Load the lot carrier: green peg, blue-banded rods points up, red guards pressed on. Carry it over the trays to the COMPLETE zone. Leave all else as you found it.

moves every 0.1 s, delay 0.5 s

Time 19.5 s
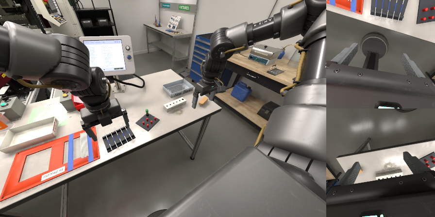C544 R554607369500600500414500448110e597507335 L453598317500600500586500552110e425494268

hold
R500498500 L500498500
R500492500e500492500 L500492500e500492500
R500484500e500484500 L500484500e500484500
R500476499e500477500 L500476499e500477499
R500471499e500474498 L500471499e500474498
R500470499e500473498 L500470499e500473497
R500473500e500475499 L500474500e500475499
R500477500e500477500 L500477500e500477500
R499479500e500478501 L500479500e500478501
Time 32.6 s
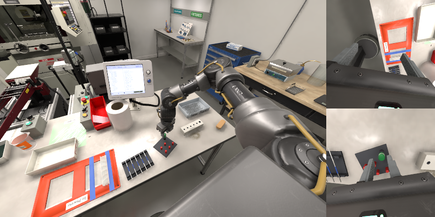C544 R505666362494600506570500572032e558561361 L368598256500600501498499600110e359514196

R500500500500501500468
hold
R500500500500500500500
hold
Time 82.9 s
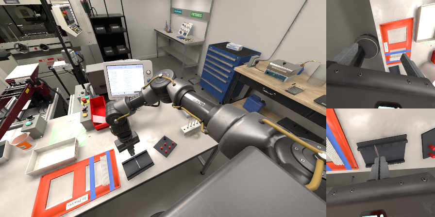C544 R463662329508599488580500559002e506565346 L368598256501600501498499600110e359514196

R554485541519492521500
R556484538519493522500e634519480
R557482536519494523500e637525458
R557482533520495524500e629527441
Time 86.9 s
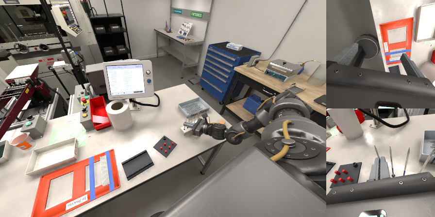C544 R537659379424535555558500581002e618580333 L368598256500600501498499600110e359514196

hold
R502499498
R511497491
R522494482499500499500
R528490473497498496500
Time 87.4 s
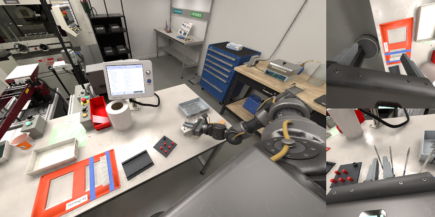C544 R537659378424535555558500581016e618580333 L368598256500600501498499600110e359514196

R524488468494496491500
R505492468490493484500
R486500471486491478500
R472506476484489474500
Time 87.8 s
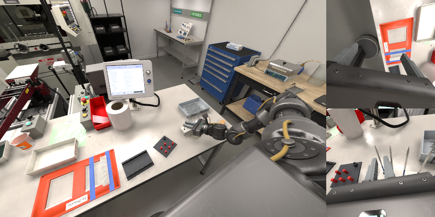C544 R539659377424535555558500581016e619580332 L368598256501600501498499600110e359514196

R470510479484489472500
R471510482485488471500
R472508484486488471500
R472506486488489470500
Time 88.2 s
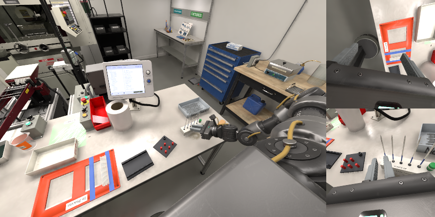C544 R546656367427547549555500583016e629569324 L368598256500600501498499600110e358514197

R471506489489489469508
R471505492491490470500
R473506495492491472500
R476508496494492475500
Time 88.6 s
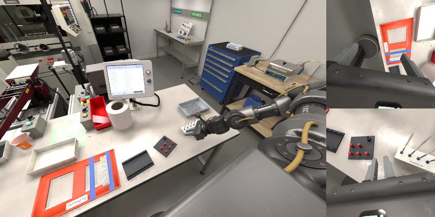C544 R536659358443577527543500590016e626566329 L368598256500600501498499600110e359514196

R481511497496494480500
R488514498498496488500
R495516499
R500513500
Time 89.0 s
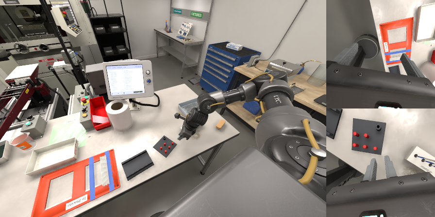C544 R526661353473596508529501596024e599566349 L368598256500600501498499600110e359514196

hold
hold
hold
hold
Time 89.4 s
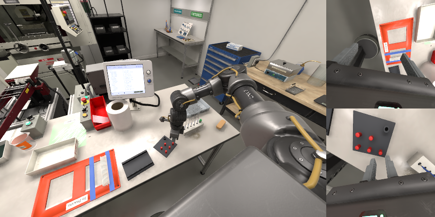C544 R519664352497600501522500598024e572566359 L368598256500600501498499600110e359514196

hold
R500511500
R501522500500500499500
R501528500
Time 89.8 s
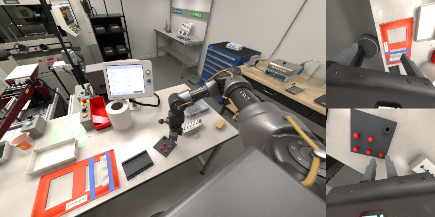C544 R518668352499600500521500598024e570568359 L368598256500600501498499600110e358514196

R500524501500500500500
R499516500
R500509500
R500503500
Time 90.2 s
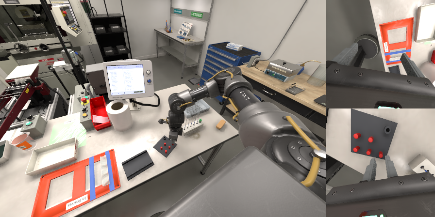C544 R518668352499600500521500598024e570569359 L368598256501600501498499600110e359514196

hold
hold
R500500500500500500476
hold
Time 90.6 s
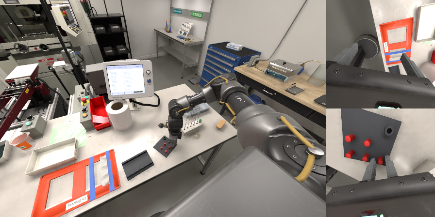C544 R518679352500600500521500598024e568575358 L368598256501600501498499600110e359514196

hold
hold
hold
hold
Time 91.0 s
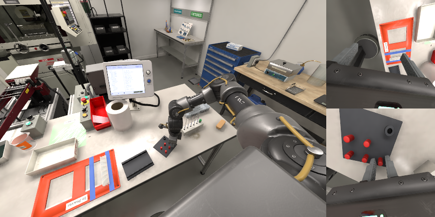C544 R518679352500600500521500598024e568575358 L368598256500600501498499600110e359514196

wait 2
R499485499
R499468500
R504451506
R510442511
R515438516
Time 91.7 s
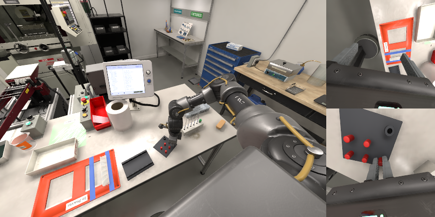C544 R518679352500600500521500598011e568575358 L368598256500600501498499600110e359514196

R518437519499499500500e525457496 Le500500500
R523442525499498499500e526452494
R527447532e528455491
R532464536500498499500
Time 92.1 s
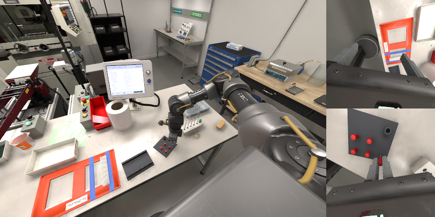C544 R518669352500600501521500598011e571569358 L368598256501600501498499600110e359514196

R533483536
R529499532500498500500
R522508526
R512514515
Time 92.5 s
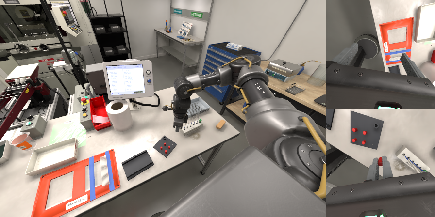C544 R523649358499600500520500598011e580553357 L368598256501600501498499600110e359514196

R504516506
R500511501
hold
hold
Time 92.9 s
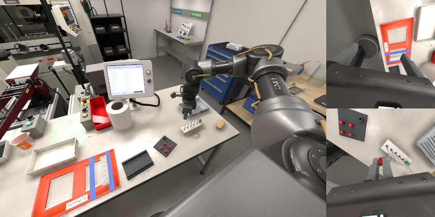C544 R536637373500600500518500598011e590546354 L368598256501600501498499600110e359514197

hold
R500500500
R500501500
R499503500
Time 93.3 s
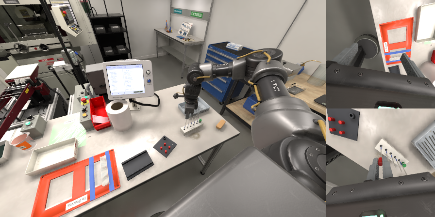C544 R539642377500600500517500599011e590549354 L368598256500600501498499600110e359514196

R500505500
R500506500
R500506500
R500506500
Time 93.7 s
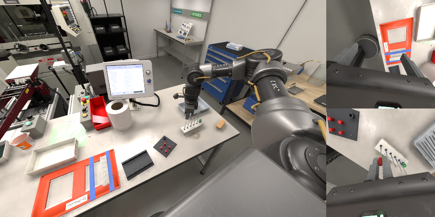C544 R539642377500600500517500599011e590549354 L368598256500600501498499600110e359514196

R500506500
R500506499
R500506499
R500506500
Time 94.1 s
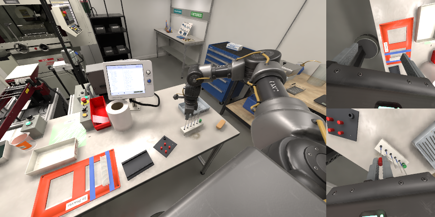C544 R539644377500600500517500599011e590550354 L368598256501600501498499600110e359514196

R500506500
R500505500
R500504500
hold
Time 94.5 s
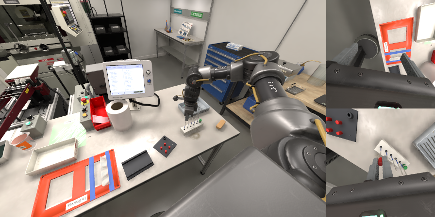C544 R539646377500600500517500599011e590551354 L368598256500600501498499600110e359514196

hold
hold
R500502500500500500514
R500501500500500500507
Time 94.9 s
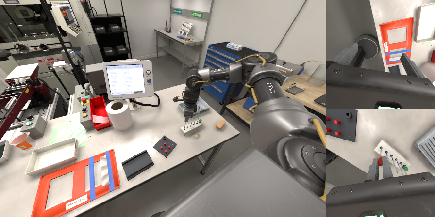C544 R539648377500600500517500599011e589553354 L368598256500600501498499600110e359514196

hold
hold
hold
R500497500
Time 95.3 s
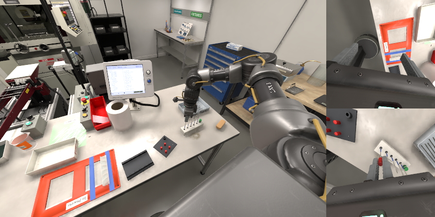C544 R539648377500600500517500599011e589553355 L368598256500600501498499600110e359514197

R501485500
R498473498
R485471484
R471480467500501500500
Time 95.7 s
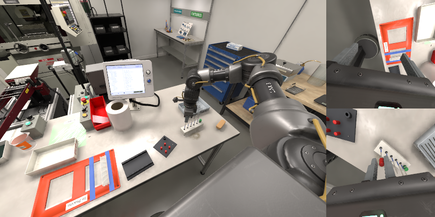C544 R539649377500600500517500599018e589553354 L368598256500600501498499600110e359514196

R462499456499502499500
R459516454e464508512
R462532456499502500500e462516512
R467539461
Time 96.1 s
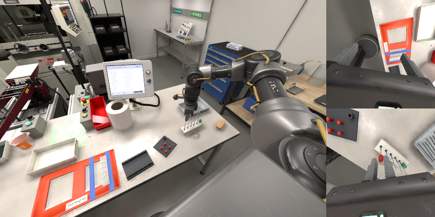C544 R539642376500600501517499599018e590550354 L368598256500600501498499600110e359514196

R473540467
R477538471500501500506
R482534477
R487530483
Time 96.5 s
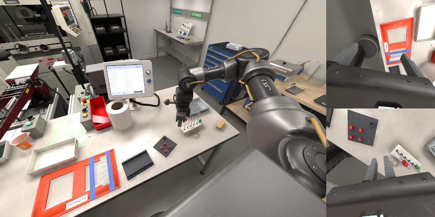C544 R525643361500600500519500598018e582550357 L368598256500600501498499600110e359514197

R493525490
R498521496
R500513500
hold
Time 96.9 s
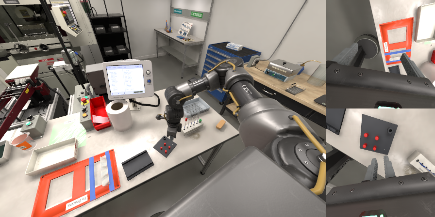C544 R515656349500600500520500598018e568559360 L368598256500600501498499600110e359514196

hold
hold
R500511500
R501523500
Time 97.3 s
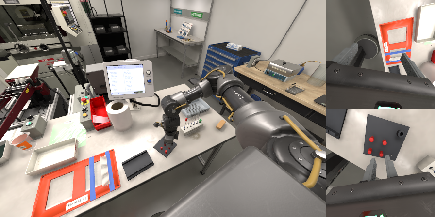C544 R512667345501600500521500598024e562567360 L368598256501600501498499600110e359514196

R502529500
R501524500
R501516500
R500509499
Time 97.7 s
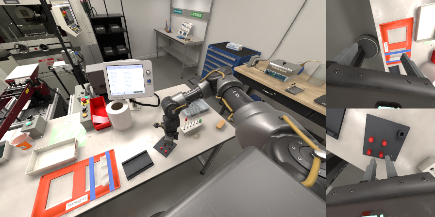C544 R512668345500600500521500598024e562568360 L368598256500600501498499600110e359514196

Re498500500
hold
R500500500
R500500500500500501476
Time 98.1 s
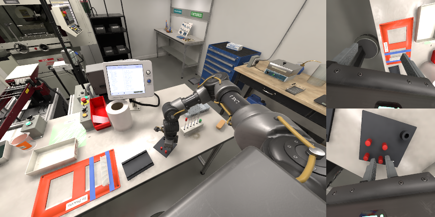C544 R512678345500600500521500598024e561574359 L368598256500600501498499600110e359514196

hold
hold
hold
hold
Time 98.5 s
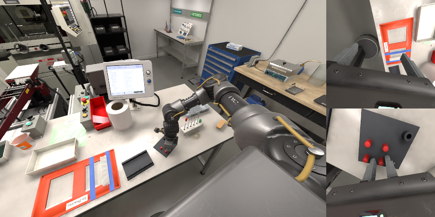C544 R512679345500600500521500598024e560575359 L368598256500600501498499600110e359514197

hold
hold
R500484500
R501468501
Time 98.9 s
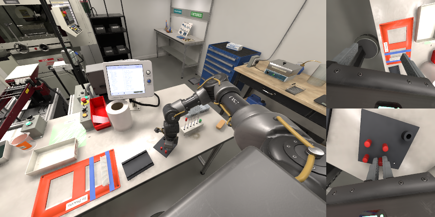C544 R512679345500600500521500598011e561575359 L368598256500600501498499600110e359514196

R505451508
R513444515
R520440522e529454500
R526441526499499499500
R530446530
R533452534
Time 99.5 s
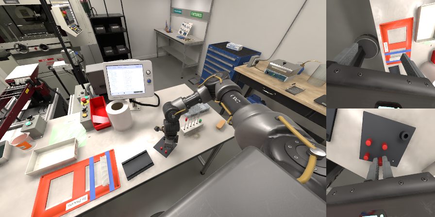C544 R512674345499600500521500598011e562572359 L368598256500600501498499600110e359514196

R537463540500499499500e536471488
R541475544500498500500e532478487
R541488545e526488489
R537498540500499500500e519499492
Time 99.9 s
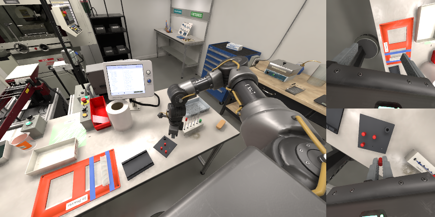C544 R519652352499600501520500598011e573556359 L368598256501600501498499600110e359514196

R529505532e513503495
R521509523501499499500
R511513513
R505515505
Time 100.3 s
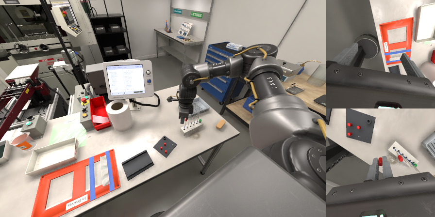C544 R532637367500600500518500598011e587545355 L368598256500600501498499600110e359514197

R501511500
hold
hold
hold
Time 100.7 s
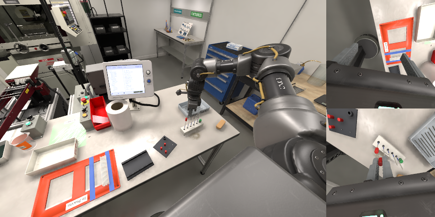C544 R544638379500600500517501598011e593545352 L368598256500600501498499600110e358514196

R500502500
R500504500
R500505499
R500506499
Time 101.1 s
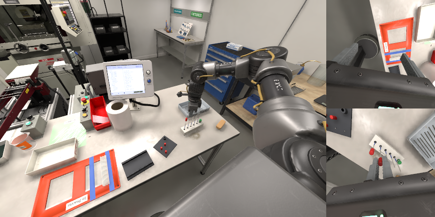C544 R545642381500600500517500599011e593547353 L368598256500600501498499600110e359514196

R500506500
R500506500
R500506500
R500506500
R501506500
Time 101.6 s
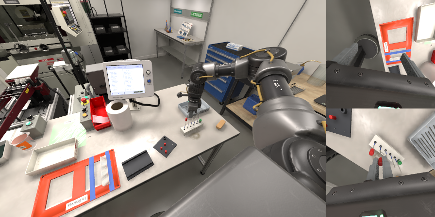C544 R545643380500600500517500599011e593548353 L368598256500600501498499600110e359514196

R500506500
R500506500
R500506500
R500504500
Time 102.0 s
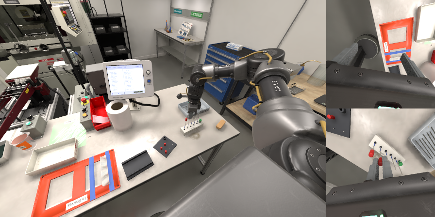C544 R545645380500600500517500599011e592549353 L368598256500600501498499600110e359514196

hold
R500502500
hold
hold
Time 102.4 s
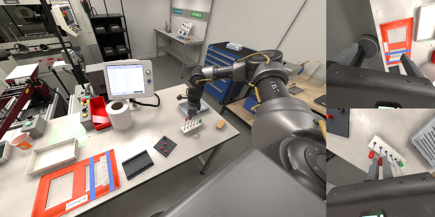C544 R545648380500600500517500599011e592550353 L368598256500600501498499600110e359514196

R501501500500500501514
R501501500500500501507
hold
hold
hold
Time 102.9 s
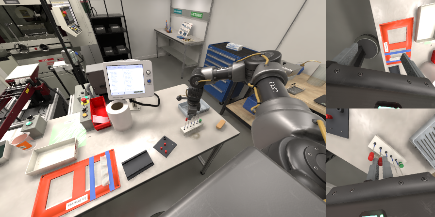C544 R545648381500600500517500599011e591551354 L368598256500600501498499600110e359514197

R499496499
R498483499
R494471496
R478471484500501500500
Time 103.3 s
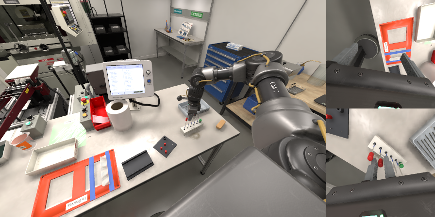C544 R545649380500600500517500599018e592551353 L368598256500600501498499600110e359514196

R461482469
R448497461500501499500e463495513
R443509460500502499500
R446523462
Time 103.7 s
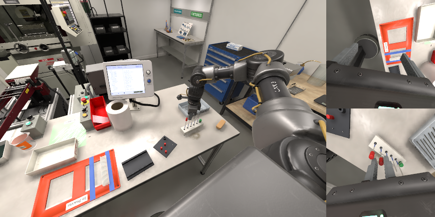C544 R545645380499600500517500599018e592550353 L368598256500600501498499600110e359514196

R452534466
R460542468499501501500
R466543472499501501506
R473540477500501501500
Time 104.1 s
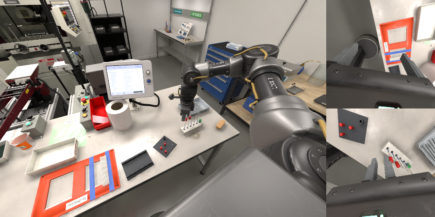C544 R530640369500600501518499598018e586546355 L368598256500600501498499600110e358514197

R479535483e472525500
R489528491e482519499
R496523496e492514499
R500514500
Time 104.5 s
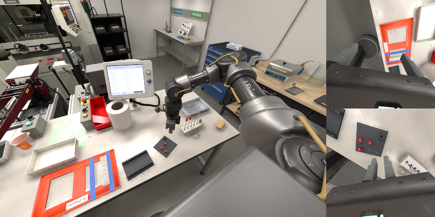C544 R512653356500600500520500598018e568553360 L368598256500600501498499600110e359514196

hold
hold
hold
hold
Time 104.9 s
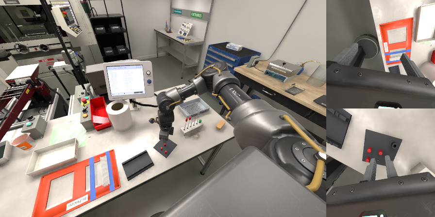C544 R506665350500600500521500598024e556564360 L368599256500600501498499600110e359515197

R500500500
R500502500
R501511500
R501521499
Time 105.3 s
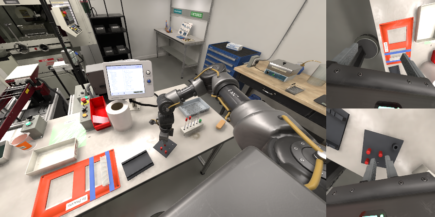C544 R505668350500600500521500598024e555565360 L368598256500600501498499600110e358514196

R501527499
R500525499
R499517500
R499509500
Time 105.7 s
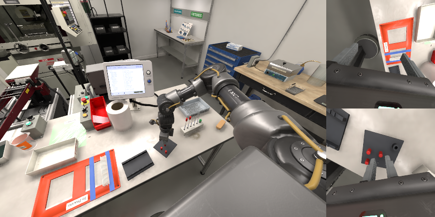C544 R505669350500600500521500598024e556566360 L368598256501600501498499600110e359514196

R500504500500501500500
hold
hold
R500499500500500500476
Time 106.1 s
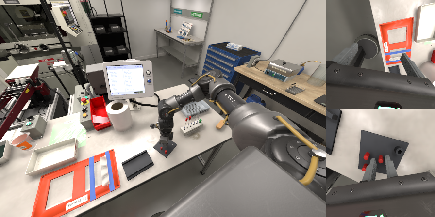C544 R505678350500600500521500598024e554572359 L368598256500600501498499600110e359514196

hold
hold
R500500500
hold
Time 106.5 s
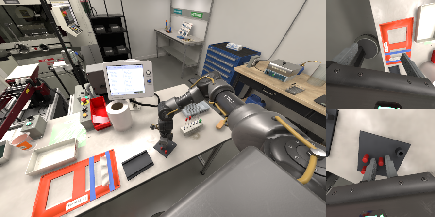C544 R505680350500600500521500598024e554574359 L368598256500600501498499600110e359514196

hold
R500483501
R502465503
R509447509
R519442515500499500500e528456503
R529439522
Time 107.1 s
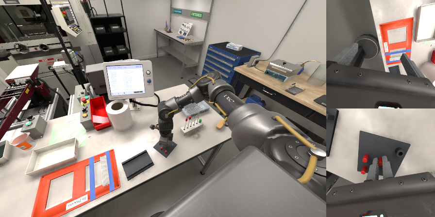C544 R505679350500600500521500598011e554574359 L368598256500600501498499600110e359514196

R536440525
R540445528499499499500
R544452531
R549465536499498499500
